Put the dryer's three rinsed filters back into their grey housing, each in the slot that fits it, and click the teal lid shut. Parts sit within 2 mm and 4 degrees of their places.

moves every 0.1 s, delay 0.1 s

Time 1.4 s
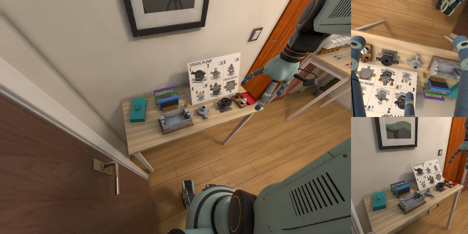C556 R587586336500600500400500496142t500418647i571541647m429541647e555507257

hold
B505501500
B517504500
B532508500
B545511500
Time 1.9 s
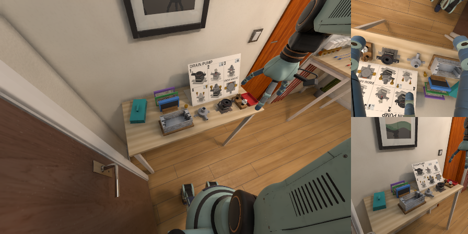C555 R587586336500600501400500496142t500418647i571541647m429541647e555507257

B550512500
B546512500
B536509500
B522506500
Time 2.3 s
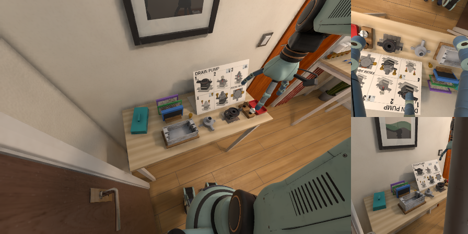C556 R587586336500600500400500496142t500418647i571541647m429541647e555507254

hold
hold
hold
hold
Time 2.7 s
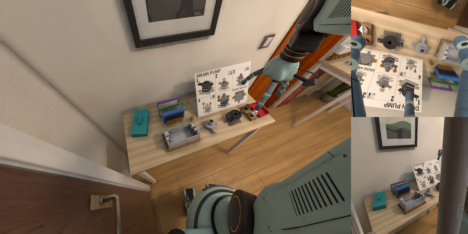C556 R587586336500600500400500496142t500418647i571541647m429541647e555507258

hold
hold
hold
R490504502500504500500t500503500i497498500m503498500
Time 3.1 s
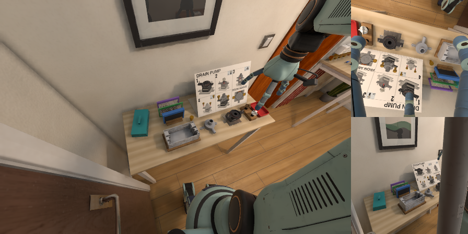C556 R587586336500600500400500496142t500418647i571541647m429541647e555507257

R478509506500508500500t500512500i490494500m510494500
R466514508500511500500i490494500m510494500
R459518509500514500500t500510499i491495499m509495499
R455520511500516500500t500507499i491495499m509495499
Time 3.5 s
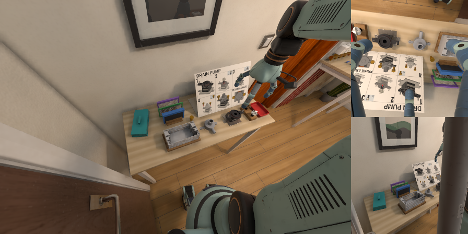C556 R576591339500600500400500510125t500429647i561535647m439535647e554507257

R454520513500516501500t500506500i490495500m510495500
R452520511501516501500t500505500i489494500m511494500
R451520510501516501500t500506500i489494500m511494500
R451520510500516501500t500507500i490494500m510494500
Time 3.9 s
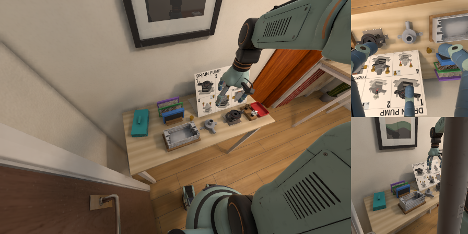C556 R555600344501600500406501534102t500437646i549529647m451529647e551508261

R452521511500516501500t500508500i490494500m510494500
R452520512501517501500t500509500i490494500m510494500
R452519512501517501500t500509500i490494500m510494500
R454519511500516501500t500509500i490494500m510494500
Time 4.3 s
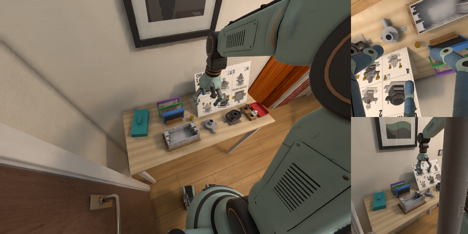C556 R533609349501600500417501556077t500447646i537522647m463522647e547511269

R454520512500516501500t500512500i496497500m504497500
R454520513501516501500t500512500i496497500m504497500
R455519513501516501500t500512500i497498500m503498500
R455520512500516501500t500503500i494497499m506497499
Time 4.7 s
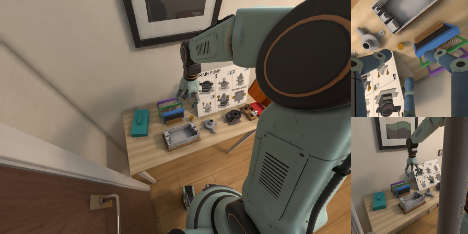C556 R513617354501600500434501575057t500461646i530517647m470517647e540517279

R455523511500516501500t500513496i479489492m521489492
R459529510501516501500t500505499i494497498m506497498
R465534508501516501500t500515496i485492494m515492494
R476535505500514501500t500497502i511506504m489506504
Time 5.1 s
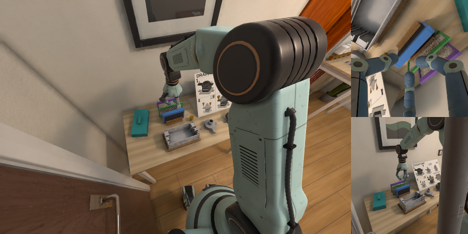C556 R494629359501600500454500589030t500471645i518510643m482510643e530525289

R487534503500511501500
R494526502501506500500
R498518501501502500500
R499509500
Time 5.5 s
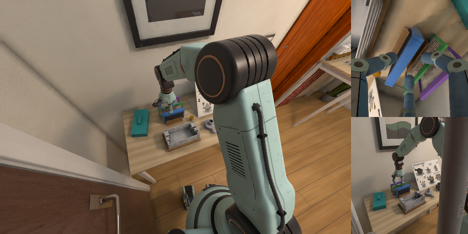C556 R489642360501600500467500594046t500469646i527515646m473515646e524532295

R500503500
hold
hold
R501507500
R502515500
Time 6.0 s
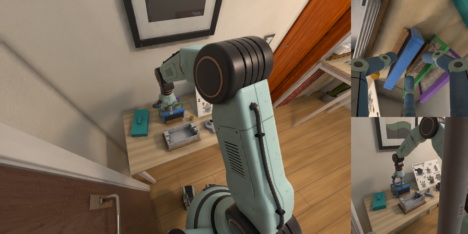C556 R489644360500600500467500594048t500468646i528516646m472516646e524533296

R502516500
R501512501500500501500
R501510500
R501508500
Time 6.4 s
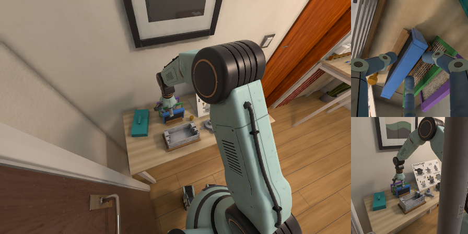C556 R489650360500600500467500594048t500468646i528516646m472516646e523536298

R500505500
hold
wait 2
Rt500508502i494497501m506497501
hold
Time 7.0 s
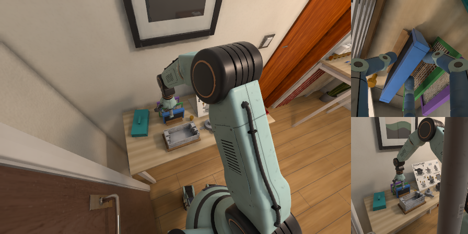C556 R489652360499600500467500594048t500468646i528516646m472516646e523537299

Rt500509500i494496500m506496500
Rt500509498i494496499m506496499
hold
Rt500511498i494496499m506496499
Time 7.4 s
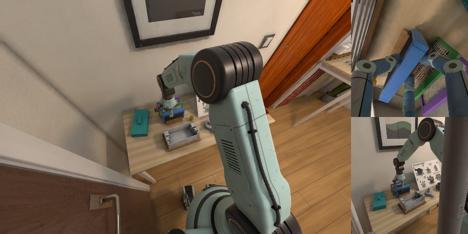C556 R489652360499600500467500594033t500477648i522513647m478513647e523537299

Rt500513497i492495498m508494498
Rt500514496i493493498m507493498
Rt500516494i492491497m508491497
R500500500t500517492i492488495m508488495
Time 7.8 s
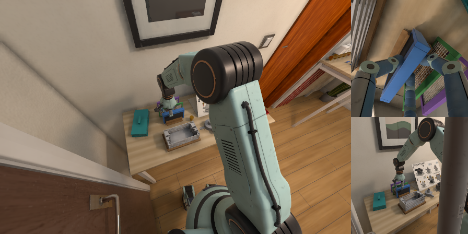C556 R489652360499600500467500594029t500481648i520514648m480514648e523537299

Rt500517491i493486495m508487495
hold
hold
hold
R500499500
